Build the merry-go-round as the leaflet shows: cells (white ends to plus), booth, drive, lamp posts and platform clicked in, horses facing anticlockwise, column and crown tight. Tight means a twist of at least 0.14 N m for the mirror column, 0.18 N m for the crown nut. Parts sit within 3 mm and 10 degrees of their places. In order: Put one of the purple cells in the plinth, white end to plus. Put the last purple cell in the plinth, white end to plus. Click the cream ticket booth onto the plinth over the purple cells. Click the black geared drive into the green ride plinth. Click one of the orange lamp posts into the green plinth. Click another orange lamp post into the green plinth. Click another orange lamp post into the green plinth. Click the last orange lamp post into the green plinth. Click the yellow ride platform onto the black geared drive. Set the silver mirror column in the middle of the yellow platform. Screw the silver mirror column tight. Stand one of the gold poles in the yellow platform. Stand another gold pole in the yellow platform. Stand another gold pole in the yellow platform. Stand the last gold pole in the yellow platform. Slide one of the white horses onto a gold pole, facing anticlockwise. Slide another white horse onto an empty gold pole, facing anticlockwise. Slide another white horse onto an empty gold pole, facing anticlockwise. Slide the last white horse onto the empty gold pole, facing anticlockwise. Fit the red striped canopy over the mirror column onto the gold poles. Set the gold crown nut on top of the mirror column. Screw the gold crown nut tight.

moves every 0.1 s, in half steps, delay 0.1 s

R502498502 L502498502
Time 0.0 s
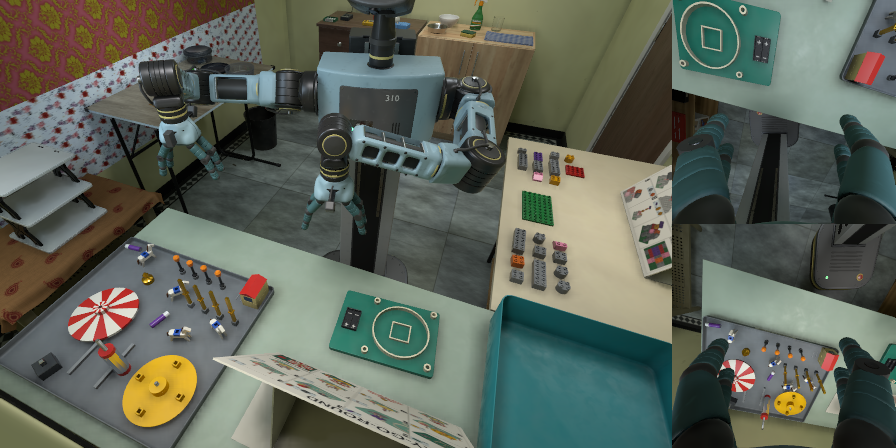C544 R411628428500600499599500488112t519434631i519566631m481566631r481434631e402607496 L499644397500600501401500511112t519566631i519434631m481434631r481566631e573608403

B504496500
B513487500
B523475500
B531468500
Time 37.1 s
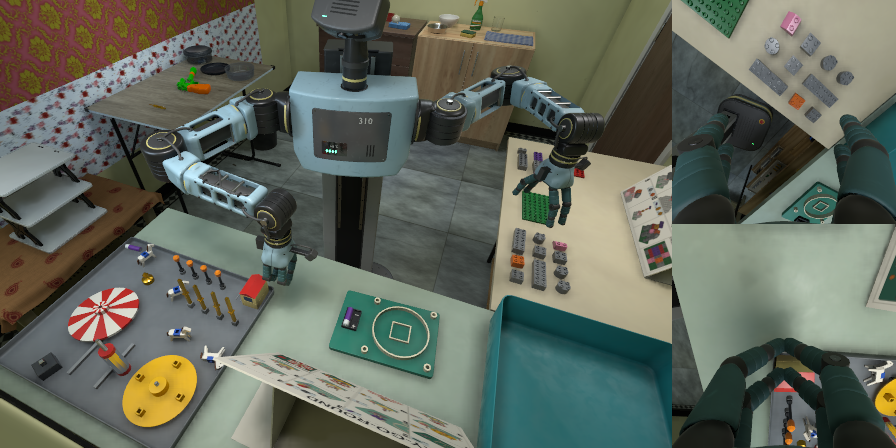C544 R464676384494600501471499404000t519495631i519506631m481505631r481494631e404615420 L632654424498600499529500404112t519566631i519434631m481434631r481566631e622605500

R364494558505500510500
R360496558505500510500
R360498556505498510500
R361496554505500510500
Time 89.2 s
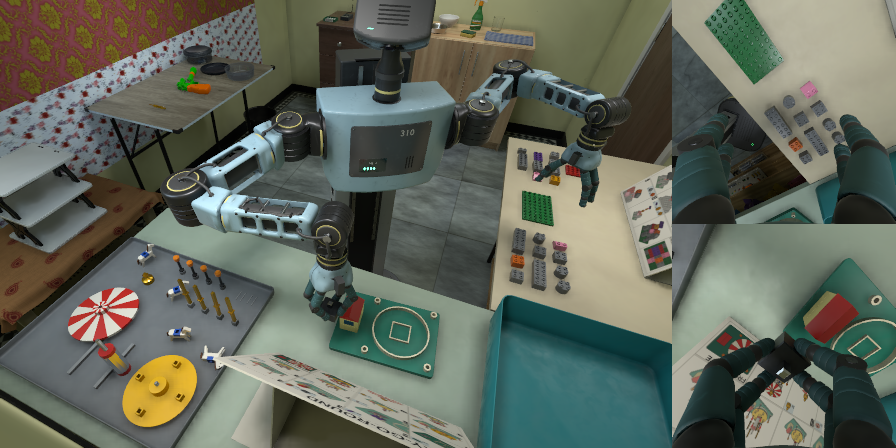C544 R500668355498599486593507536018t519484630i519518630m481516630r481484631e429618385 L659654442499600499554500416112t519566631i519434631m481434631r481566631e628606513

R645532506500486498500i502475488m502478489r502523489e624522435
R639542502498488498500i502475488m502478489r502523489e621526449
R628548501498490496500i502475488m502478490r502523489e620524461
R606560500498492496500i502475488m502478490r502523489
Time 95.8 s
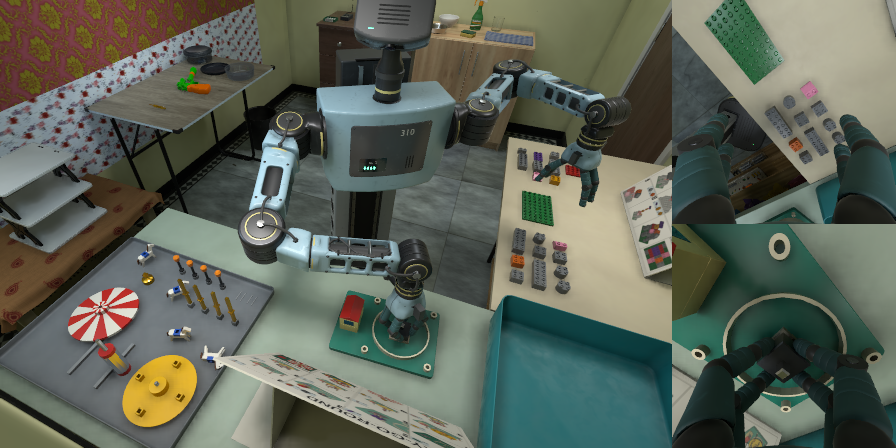C544 R540693357502599488589504545017t520484630i519517629m481516630r481484631e463631372 L659654443499600499554500416112t519566631i519434631m481434631r481566631e628606513

R498500500
hold
hold
hold
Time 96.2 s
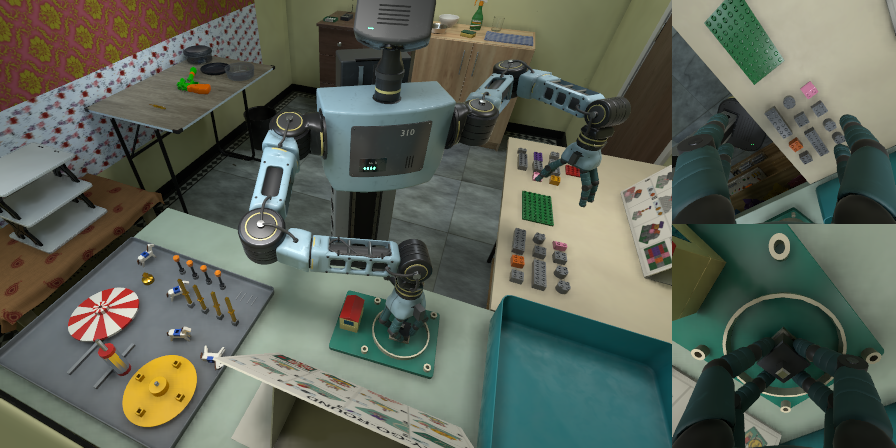C544 R540693357501599489589504545017t520483630i519517629m481516630r481484631e464631372 L659654443499600499554500416112t519566631i519434631m481434631r481566631e628606513

hold
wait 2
R498502502
R498504502
R500508502
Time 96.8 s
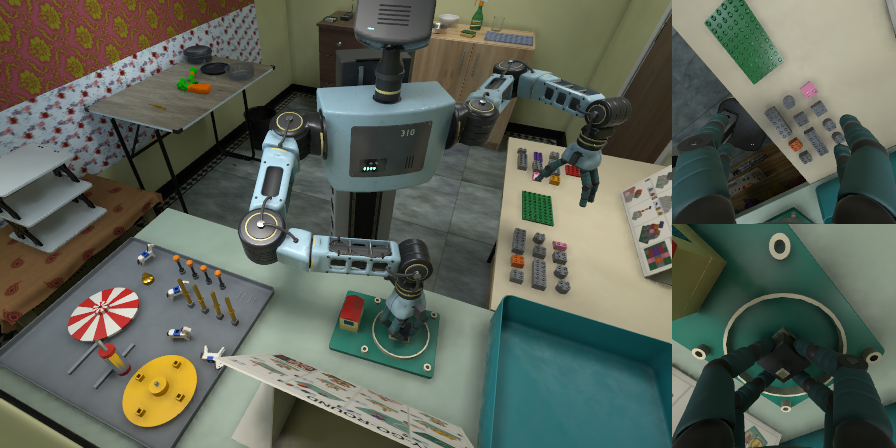C544 R540693357501599488589504545018t520484629i519517630m481516630r481484631e464631372 L659654442499600499554500416112t519566631i519434631m481434631r481566631e628606513

R500512502
R500514502
R500518502
R500520500
R500522500
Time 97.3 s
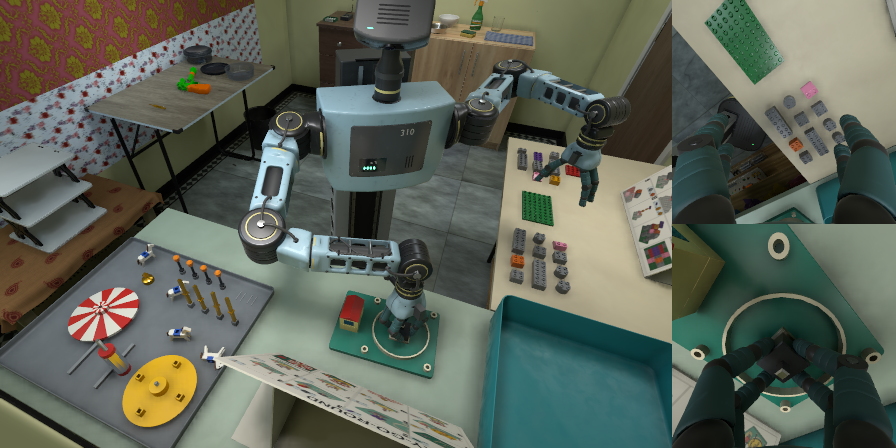C544 R540693357502599488589504545017t520483630i519516629m481515630r481483631e464631372 L659654443499600499554500416112t519566631i519434631m481434631r481566631e628606513

hold
R498522500
hold
R500502498
hold
R500502500
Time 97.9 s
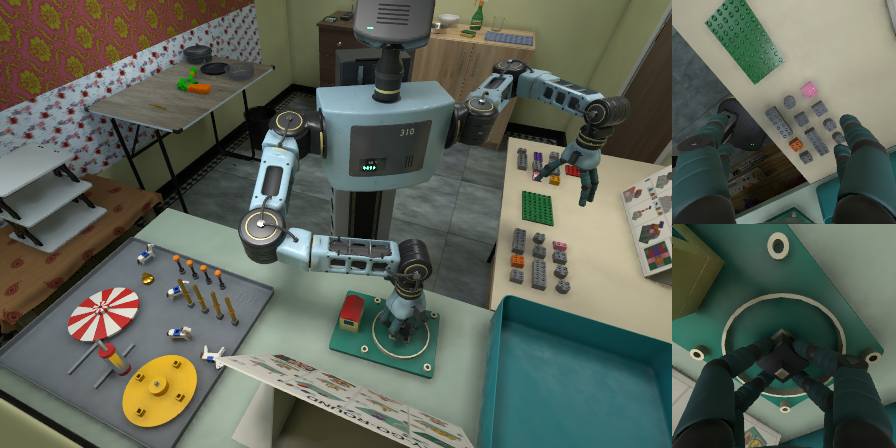C544 R540693357501599489589504545017t520483630i519516629m481515630r481483631e464631372 L659654443499600499554500416112t519566631i519434631m481434631r481566631e628606513

hold
R500502500
hold
R498500500500500500500
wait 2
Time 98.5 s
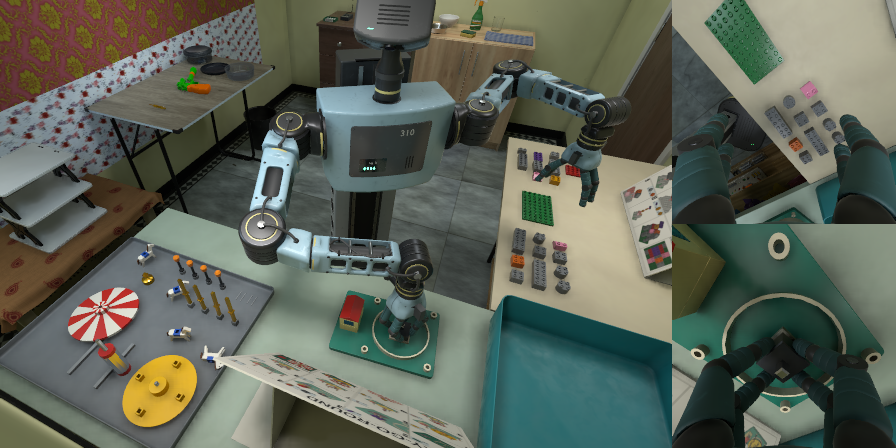C544 R540693357501599488589504545018t520483630i519517629m481515630r481483631e464631372 L659654443499600499554500416112t519566631i519434631m481434631r481566631e628606513

hold
R498498502500500500500
hold
hold
R498500502
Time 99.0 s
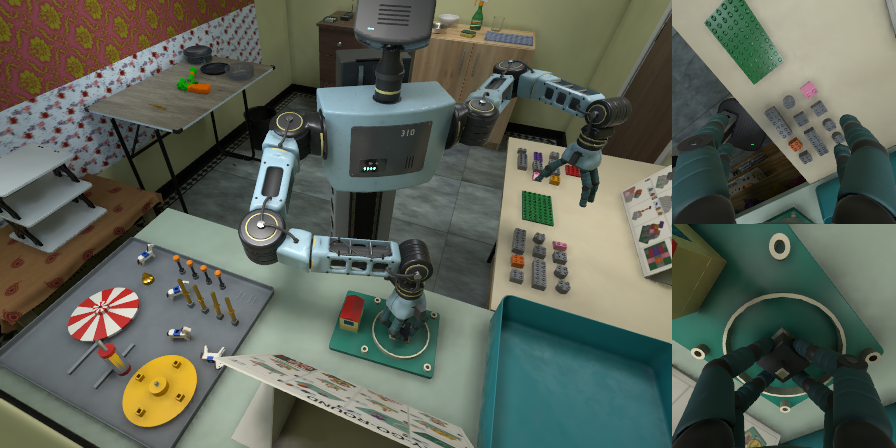C544 R540693357501599489589504546018t520483630i519517630m481515630r481483631e464631372 L659654442499600499554500416112t519566631i519434631m481434631r481566631e628606513

Rt499512496i500481492m500483492r500521491
Rt500504499i500492498m500493498r500508498
Rt500499500i500501500m500501500r500499500
Rt500497500i500503500m500503500r500497500
Rt500495500i500505500m500505500r500495500
Rt499491500i500509500m500511500r500490499
Rt499490501i500510501m500512501r500490500
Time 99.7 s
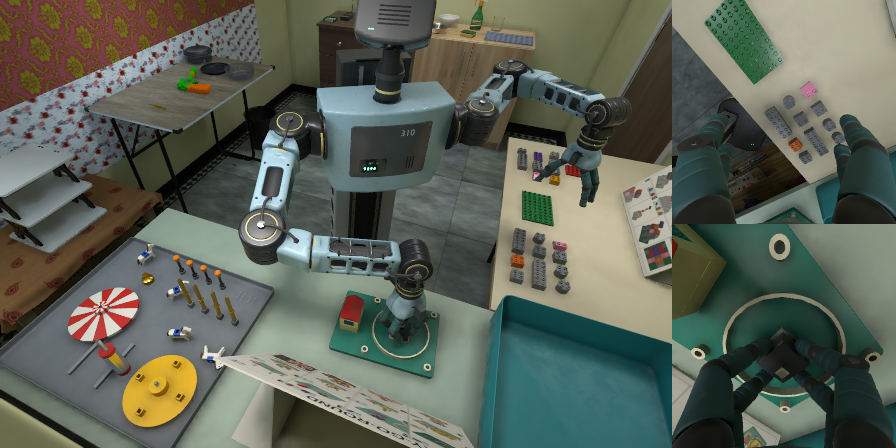C544 R540693357501599489589504546026t520479630i519521630m481519630r481479631e464631372 L659654442499600499554500416112t519566631i519434631m481434631r481566631e628606513

Rt498495501i500506501m500508501r500494500
R498496500i500502501m500503500r500498500
R496478500498502500500
R492456501
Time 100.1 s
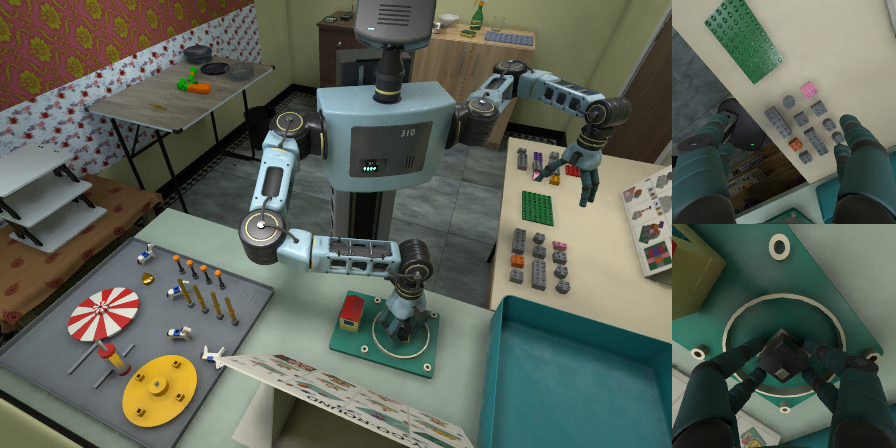C544 R540693357501599489589504546040t519472631i519528631m481528631r481472631e464631372 L659654442499600499554500416112t519566631i519434631m481434631r481566631e628606513

R478432502
R460420505
R432418507
R408426509502500500500
